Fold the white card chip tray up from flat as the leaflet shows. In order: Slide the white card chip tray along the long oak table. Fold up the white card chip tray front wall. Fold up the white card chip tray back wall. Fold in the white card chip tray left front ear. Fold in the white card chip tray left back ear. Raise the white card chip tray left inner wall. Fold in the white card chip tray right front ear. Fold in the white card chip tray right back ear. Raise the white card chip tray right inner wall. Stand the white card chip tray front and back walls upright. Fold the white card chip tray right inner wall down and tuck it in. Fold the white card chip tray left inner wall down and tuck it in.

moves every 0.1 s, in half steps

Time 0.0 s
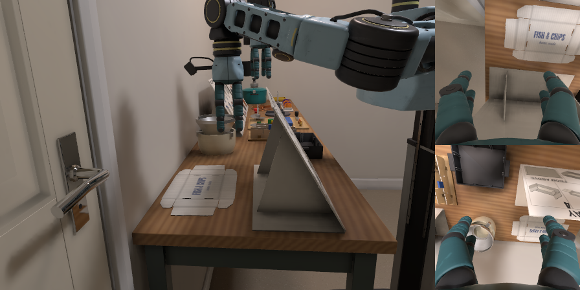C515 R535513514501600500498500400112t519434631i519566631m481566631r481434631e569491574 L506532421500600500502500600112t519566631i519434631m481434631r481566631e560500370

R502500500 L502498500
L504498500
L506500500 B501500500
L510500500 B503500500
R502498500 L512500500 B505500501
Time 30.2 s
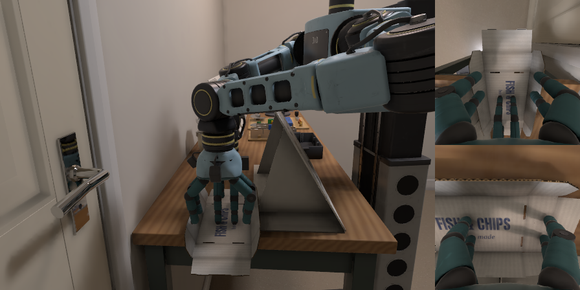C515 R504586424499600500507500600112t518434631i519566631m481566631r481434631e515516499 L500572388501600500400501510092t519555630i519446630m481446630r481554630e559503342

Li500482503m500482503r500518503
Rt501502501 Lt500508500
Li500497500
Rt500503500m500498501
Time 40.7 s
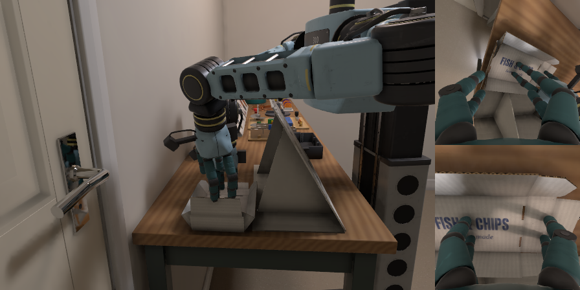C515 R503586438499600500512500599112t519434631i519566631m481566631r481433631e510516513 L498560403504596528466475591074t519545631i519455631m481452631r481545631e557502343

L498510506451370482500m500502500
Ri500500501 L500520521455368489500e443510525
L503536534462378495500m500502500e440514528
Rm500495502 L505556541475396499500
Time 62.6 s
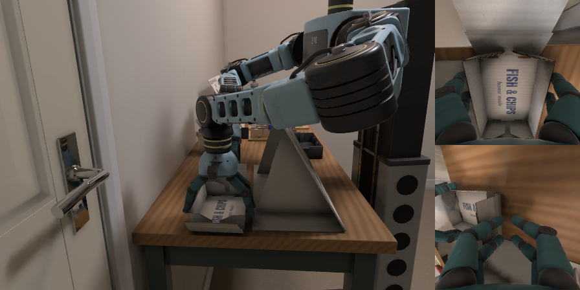C515 R506575456493588452513548587011t519486631i519514631m481514631r481486631e518516558 L500580411500600500401500515112t519573626i519431628m481431628r481572626e543510350

Lt500490505i500514506m500514506r500485507
Lt500487506i500518506m500518506r500481507
Lt500479506i500525504m500525504r500473506
Li500525503m500525503r500474505
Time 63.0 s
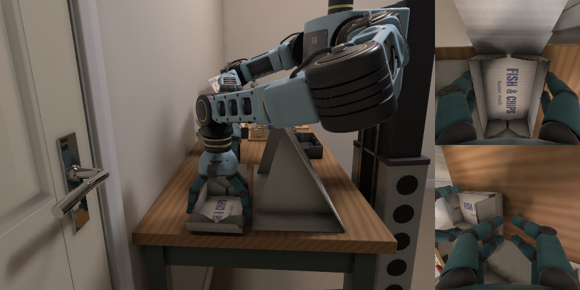C515 R506575455493588452513548587011t519486631i519514631m481514631r481486631e517516557 L500580411500600500401500515110t519565630i519439632m481439632r481565630e543510350

Lt500482504i500526503m500526503r500472505
R503500505e499494502 L506502502500498500500t500482504i500527503m500528503r500471504
R504500509500498500500e500490506 L510500507t500481504i500528503r500470504
R506500514500496500500 L514500510499496498500i500529503m500529503
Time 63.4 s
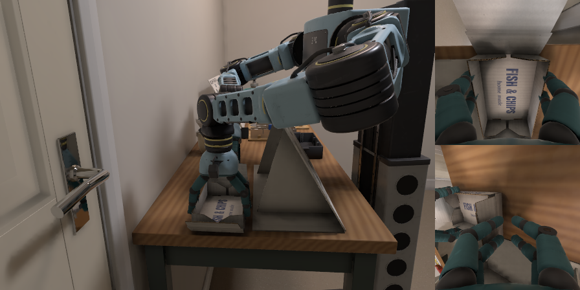C515 R506575456493588452512548587011t519486631i519514631m481514631r481486631e517515558 L500580412500600500401500515108t519563630i519439631m481439631r481563631e543510350

R508498517500494500500 L517500513499494498500
R506500514 L516500511
L510500507
hold
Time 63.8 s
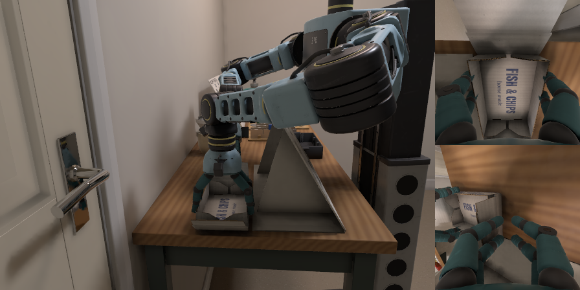C515 R507575458494588452510548587011t519486631i519514631m481514631r481486631e518514559 L502580413500600500401500512108t519563630i519439631m481439631r481563630e543510350

hold
R501490490498500501500
R500482477 L501500502500500500500
R499480460500500500500
R497484447507500498500
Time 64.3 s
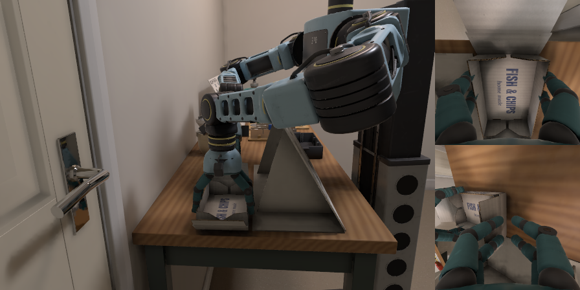C515 R507573455494587452510549587011t519486631i519514631m481514631r481486631e517514557 L502580413500600500401500512108t519563630i519439631m481439631r481563631e543510350

R494492442517500484500 L502500501
R494498444527498471500
R493504452543494454500t500499500
R495508461552490442500t500497501
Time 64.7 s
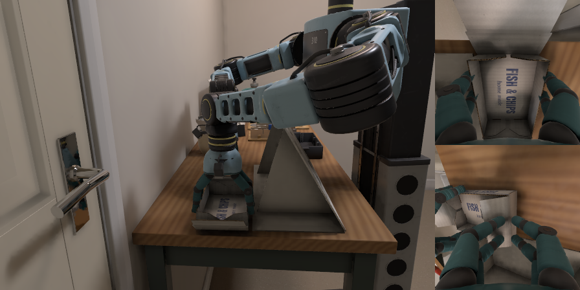C515 R505573446507593464515534593009t519489630i519514631m481514631r481486631e510513542 L502580413500600500401500512108t519563630i519439631m481439631r481563631e543510350

R497510476552484436500t500496501
R499512489546482434500
R502516501529484438500t500498501
R503524505512490445500
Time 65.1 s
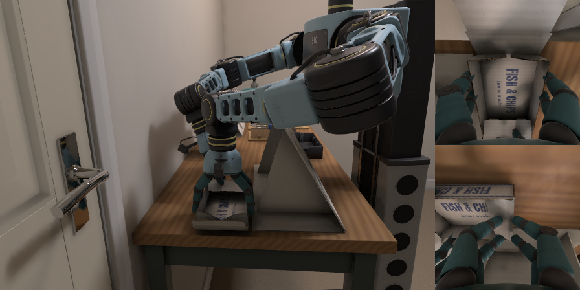C515 R505574444542590492513503599015t519485631i519516631m481514631r481486631e509514520 L502580413500600500401500512108t519563630i519439631m481439631r481563630e543510350

R502522507501496463500i500498500
Ri500497500
hold
Rt500501500i500497500
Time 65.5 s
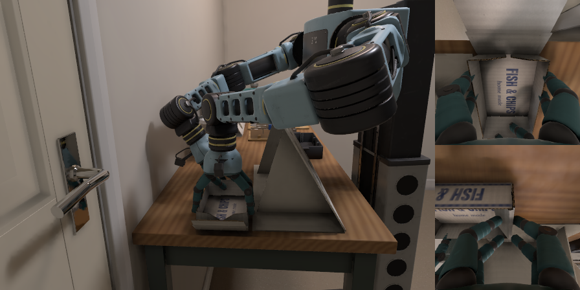C515 R505577444557582493512500599015t519484632i519515632m481514631r481486631e511517515 L502580413500600500401500512108t519563630i519439631m481439631r481563630e543510350

R503502503500500500500i500497499
Rt500502500
hold
R501502504501498498500m500495500r500505500 Lt500482504i500530503m500530503
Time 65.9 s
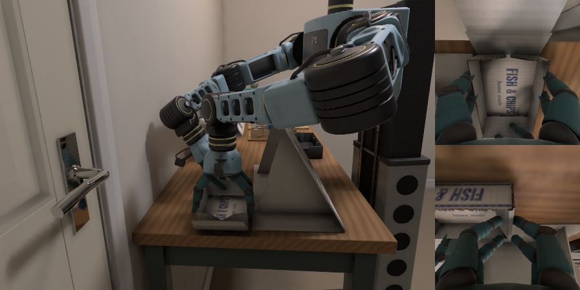C515 R505577444557582493512500599013t519485632i519515631m481514631r481486631e511517515 L502580413500600500401500512108t519563630i519439631m481439631r481563630e543510350

R500502506500494494500i500499499
R500500506500490492500t500501499i500499500m500495500r500505500
R498500506499488489500m500495500r500505500
R498498506498488491500m500495500r500505500
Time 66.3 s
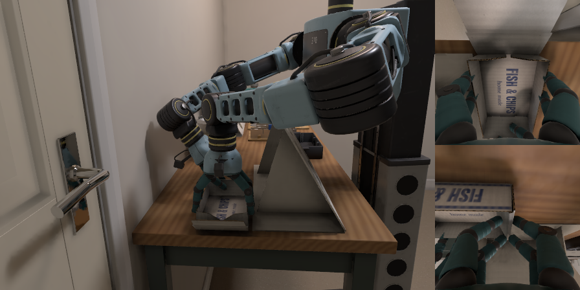C515 R505577445560580495508500600013t519485631i519514631m481509631r481491631e511517512 L502580413500600500401500512108t519563630i519439631m481439631r481563630e543510350

R500498506500492494500m500499500r500501500
Rt500514494i500480491m500482490r500517490
Rt500525487i500464477m500467475r500533476
R501500502t500531480i500457464m500459462r500540463
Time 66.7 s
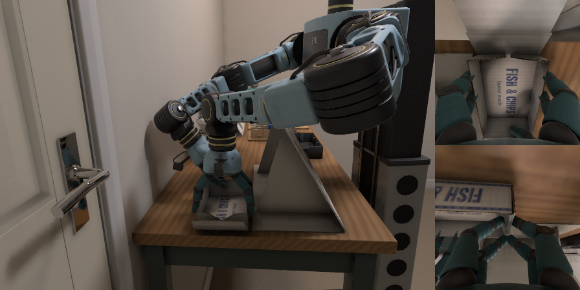C515 R505577446563578498504500600001t519491629i519509630m481505630r481495630e512518510 L502579413500600500401500512108t519563630i519439631m481439631r481564630e543510350

Rt500525484i500461467m500461464
Ri500461467m500461464
Rr500539465
Ri500461466
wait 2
R502500501t500519490i500466475m500465472r500534473
R502506501499498502500t500514493i500472481m500471479r500528480
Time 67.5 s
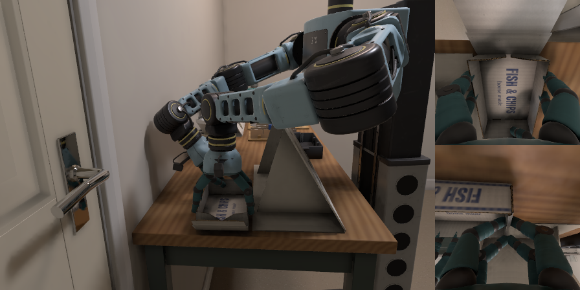C515 R505577446563578498504500600000t519493628i519508629m481505630r481495629e512518509 L502580413500600500401500512108t519563630i519439631m481439631r481564630e543510350

R501512502t500511495i500476485m500475483r500525484
R501520502t500509496i500479488m500478486r500522487 Lt500483504i500531503m500531503
R501524502500498500500t500508498i500481490m500480489r500519489
R502526501t500508497i500483491m500482490r500518490
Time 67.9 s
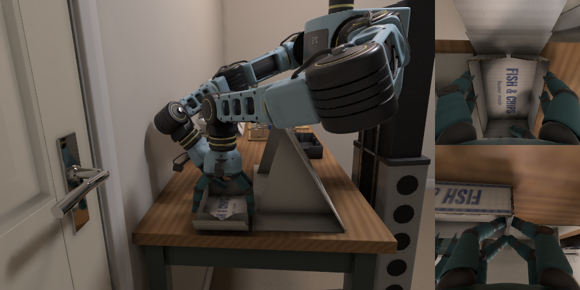C515 R505578446563578498503500600000t518492628i519509629m481505630r481495630e512518508 L502580413500600500401500512108t519564630i519440631m481440631r481564630e543510350

R502526501t501507497i500484492m500483491r500517491
R502524501502500501500i500485493m500484491r500516492
R501524502504500501500t501506498r500515492
R501522502504500501500t500505498i500485493m500485492r500514493
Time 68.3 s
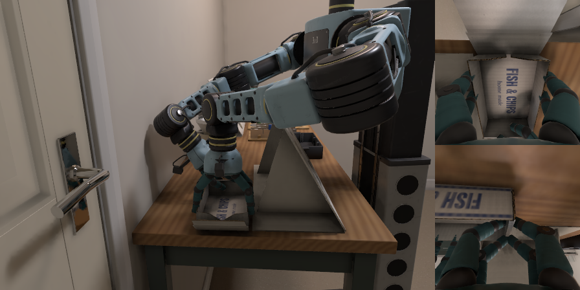C515 R505579445563578499502499600001t519493628i519510630m481506630r481495629e513518506 L502580413500600500401500512108t519564630i519440631m481440631r481564630e543510350

R503522503504500501500i500485494
R503522503504500501500i500486494
Rm500486493r500513494
R503524503
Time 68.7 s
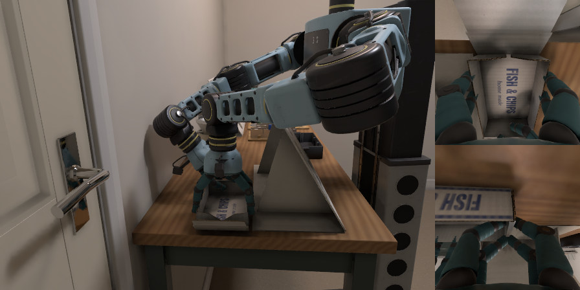C515 R505579445564577500503497600001t518493628i519510630m481505630r481495629e513518505 L502580413500600500401500512108t519564630i519440631m481440631r481564630e543510350

Rm500486493
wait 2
Lt500492502i500516503m500516503r500485504
Lt501500500i500501500m500501500r500501500
Lt500502500i500498500m500498500r500502500
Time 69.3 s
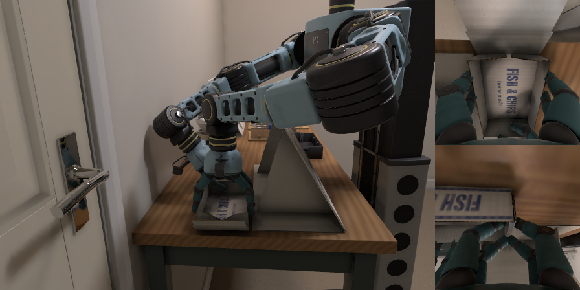C515 R505579445564577501503497600001t518493628i519510630m481505629r481496629e514518505 L502580413500600500401500512110t519565630i519439631m481439631r481566630e543510350

Lt500503500i500496500m500496500r500503500
Lt499508497i500490497m500489497r500507497
Li500490496r500507497
Lt499504498i500493497m500493497r500504498
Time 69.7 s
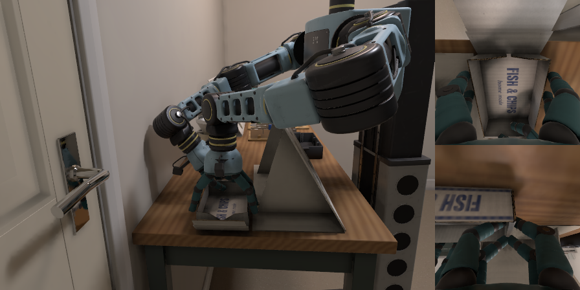C515 R505579445564577501503497600001t518493628i519510630m481505629r481495629e514518505 L502580413500600500401500512112t519573627i519431629m481430629r481572628e543510350

Lt500499500i500497499m500498499r500501500
R503520505 L499492498r500499501
R503514505499500504500 L497478495t500499501
R503510505497500503500 L496462493500498500500
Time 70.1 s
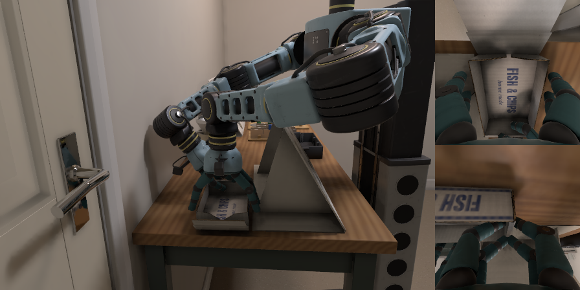C515 R505579445564577501503497600001t518493628i519510630m481505629r481495629e513518505 L502578413500600500401500512112t519572627i519428628m481428628r481573628e543510350

R503506505495500503500 L496452491r500499500
R503506503495500503500 L498458493
R503506503 L499472496
hold
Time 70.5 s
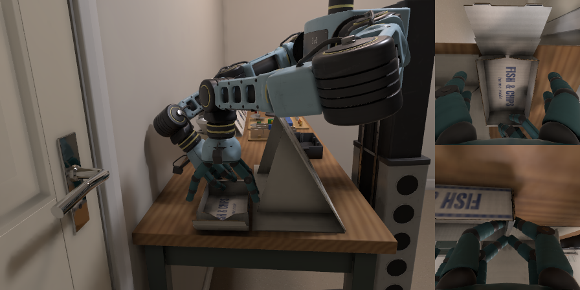C515 R505579445563578499503500600002t518492628i519510630m481506630r481495629e513518508 L501572411500600500401500511112t519572628i519428628m481428628r481572628e544507349

hold
hold
hold
L502484492506524500500t500493503i500508503m500507503r500494503
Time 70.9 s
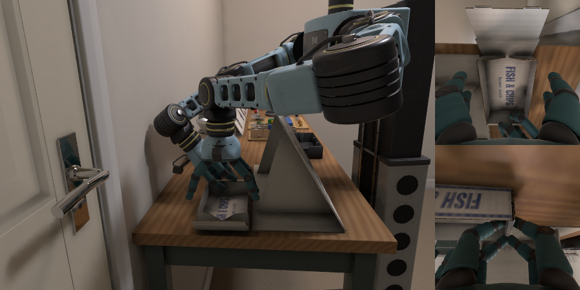C515 R505579445563578498503500600002t518492628i519510630m481506630r481495629e513518508 L501571411500600500401500511112t519572628i519428628m481428628r481572628e544507349

L501470482515550500500t500487503i500514503m500513503r500488503
L497456462518568501500t500487503
L493452446522576502500t500487501i500511501m500512501r500489501
L491456433521578506500t500488500i500513500m500512500r500487500
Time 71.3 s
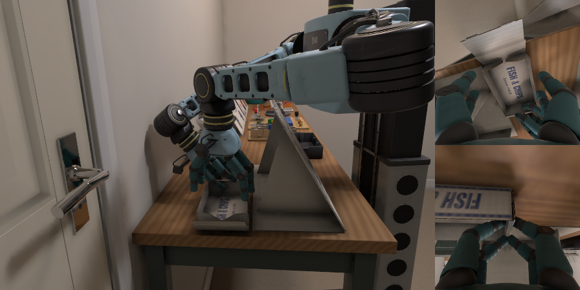C515 R505579445563578498503500600002t518492628i519510630m481506630r481495629e513518508 L501565406501600509409498542100t519557631i519441631m481441631r481560631e551504345

L491466424522578509500t500489500i500512500m500512500r500488500
L494480421524578511500t500489500i500512500m500512500r500488500
L495492419523578513500t500489500i500512500m500512500r500488500
L495504419523578515500t500489500i500512500m500512500r500488500
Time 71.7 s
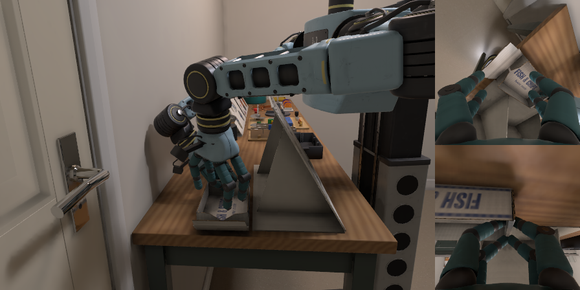C515 R505579445563578498503500600002t518492628i519510630m481506630r481495629e513518508 L499561392503597523441484579068t519541631i519457631m481457631r481544631e562500341

L493514419523576519500t500489500i500512500m500512500r500488500
L491528422523576521500t500488500i500512500m500512500r500488500
L492540429524576524500t500488500i500512500m500512500r500488500
L494548444524574526500t500487500i500512500m500512500r500488500
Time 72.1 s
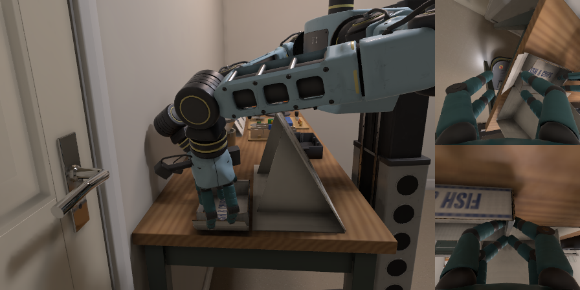C515 R505579445563578498503500600002t518492628i519510630m481506630r481495629e513518508 L498566380504594535481467592039t519527632i519471631m481471631r481530631e567499340

L495548459523570528500t500487500i500512500m500512500r500488500
L498536479515550521500t500494500i500512500m500513500r500488500
L500520492509528513500t500494500i500506500m500506500r500489500
L501506498i500506500m500506500r500495500
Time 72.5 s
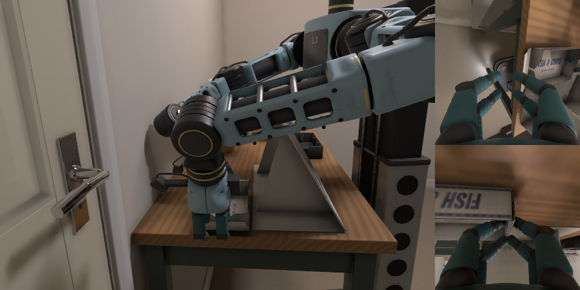C515 R505579445563578498503500600002t518492628i519510630m481506630r481495629e513518508 L497572376505591542510458590018t519516632i519482631m481482631r481517631e567500340

Lt500497499i500503499m500503499r500498499
Lt500493497i500511496m500511496r500491496
Lt500499500i500502500m500502500r500498500
L501516502
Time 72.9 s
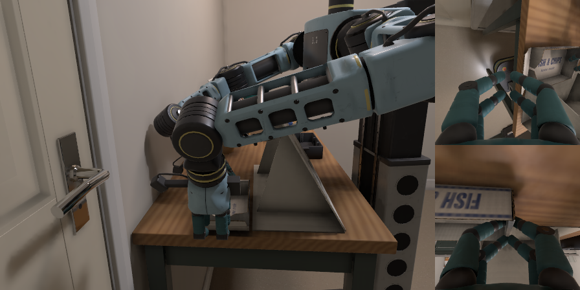C515 R505579445563578498503500600002t518492628i519510630m481506630r481495629e513518508 L497572376505591542510458590007t519512630i519488630m481488630r481512630e567500340

L500542500
L501554511
L504540528504500499500
L510512545509500498500
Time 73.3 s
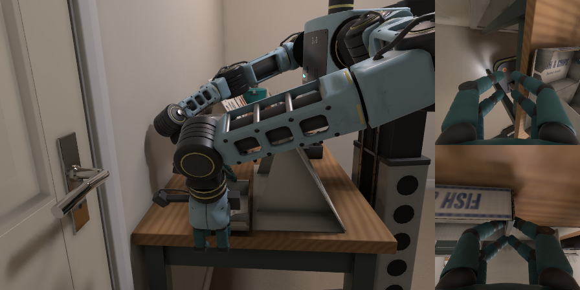C515 R505579445563578498503500600002t518492628i519510630m481506630r481495629e513518508 L497579378505590543510456589011t519514631i519487631m481486631r481514631e565502340

L510482557511500499500
L508464565511500499500
L507460575508500500500
L507466577
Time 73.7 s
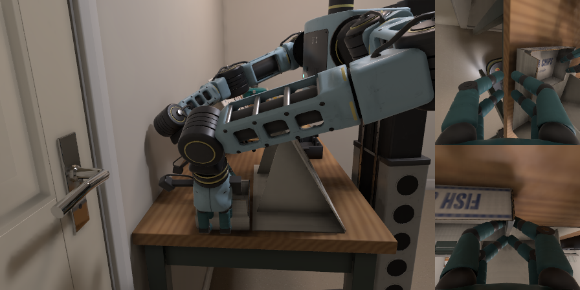C515 R505579445563578498503500600002t518492629i519510630m481506630r481495629e513518508 L499574389505588548510452587011t519514631i519486631m481486631r481514631e565502340

L508476573498500499500
L509488567487502494500e469506507
L509494561474502482500e444508515
L509500555459504469500e410518530
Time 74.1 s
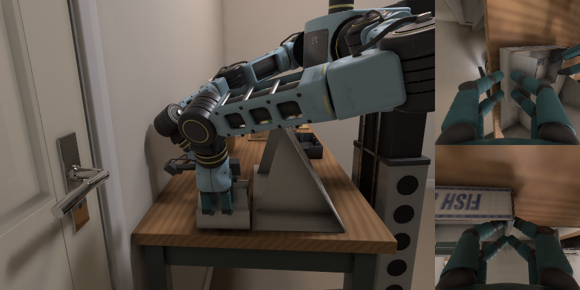C515 R505579445563578498503500600002t518492628i519510630m481506630r481495629e513518508 L500572399511591540508459591008t519511630i519486631m481486631r481513631e561503341

L507508548441508460500
L502512536432514453500t500504501
L497516518432518449500t500505501
L494520505442518448500
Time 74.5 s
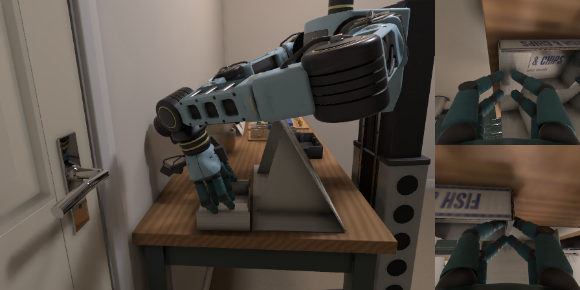C515 R505579446563578498503500600002t518492629i519510630m481505630r481495629e513518508 L501573403533594511508486599010t519514631i519487631m481486631r481514631e541507351

L496526499461514447500
L498528499479508456500i500496502
L500526500i500494503
L504518501m500502500r500499500
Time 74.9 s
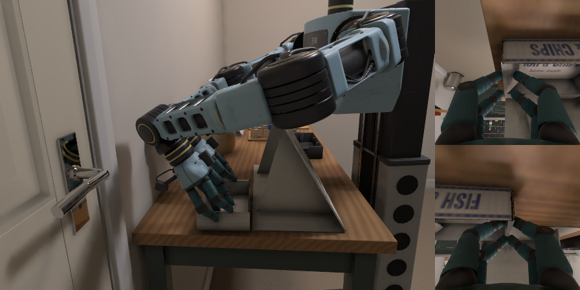C515 R505579445563578498503500600002t518492629i519510630m481506630r481495629e513518508 L500576403555583494512500599015t519516631i519485631m481486631r481514631e529511362

Lt500495499i500505498m500507498r500494498
L504502499499500498500t500494498i500508497m500509497r500491497
Lt500494498i500509497
Lt500494498m500505498r500494498
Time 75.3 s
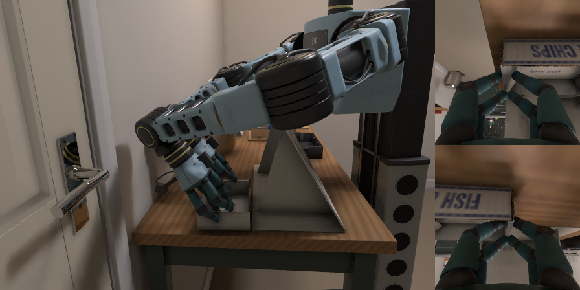C515 R505579445563578498503500600002t518492629i519510630m481506630r481495629e513518508 L501577403557582493512500599011t519514631i519487630m481493629r481507629e528511363

Lt500497499i500505499m500501500r500499500
Li500503499m500499500r500501500
Lt500498500r500502501
L502500501501502498500t500494498i500509497m500505498r500495498
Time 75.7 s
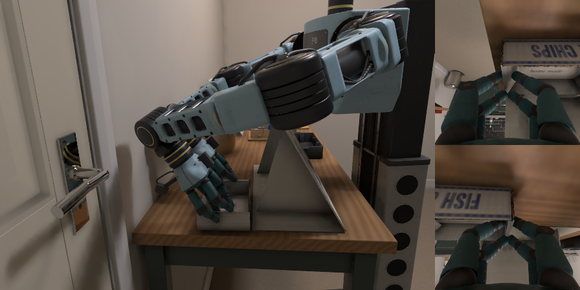C515 R505579445563578498503500600002t518492629i519510630m481506630r481495629e513518508 L501577403557582493512500599011t519514631i519487631m481492629r481508629e528511363

L501498498500502494500t500490496i500515494m500511495r500489495
L501498496499504489500t500489495i500516493m500512494r500488494
L501496496499504489500t500489496i500516493m500512494r500487494e485496516
L501496498498504491500i500516492m500513493r500487493
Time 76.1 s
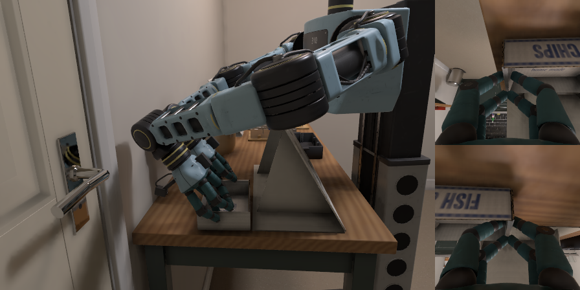C515 R505579445563578498503500600002t518492629i519510630m481506630r481495629e513518508 L501577402561579492513500599006t519511630i519489630m481494629r481506629e527512364

Lt500488496i500517492m500514493r500486493
Lt500487494i500518491m500516492r500484492
L500500500t500486494i500519491m500517491r500483491
Lt500485493i500520490m500518490r500482490
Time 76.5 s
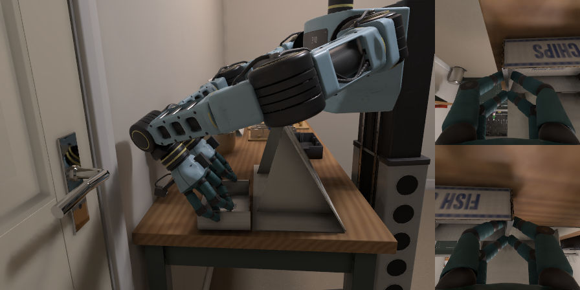C515 R505579445563578498503500600002t518492629i519510630m481506630r481495629e513518508 L501577402562578491514500599005t519511630i519490630m481495629r481506629e526511365

Li500521489m500519489r500481489
Lt500484492i500522488m500520488r500480488
Li500523487m500521487r500479487
Lt500483491i500524486r500478486
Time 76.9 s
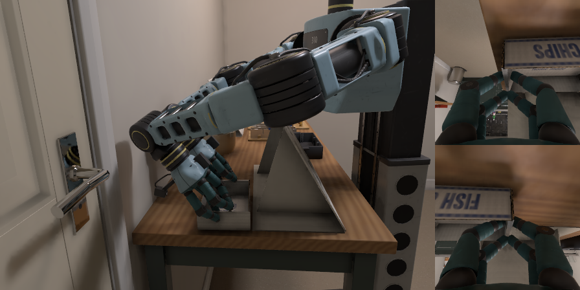C515 R505579445563578498503500600002t518492629i519510630m481506630r481495629e513518508 L500577402562578491515500599005t519511630i519490630m481495629r481505629e526511365

Lt500483491i500525485m500523485r500477485
Lt500484492i500524486m500521487r500479487
Lt500481491i500528483m500525484r500475484
Lt500484492i500524486m500521487r500479487
Lt500486494i500522488m500519489r500481489
L500498500502500501500i500521489m500518490
L501500496514500502500t500487494i500520489m500517490r500483490
L502500494527500502500i500520490
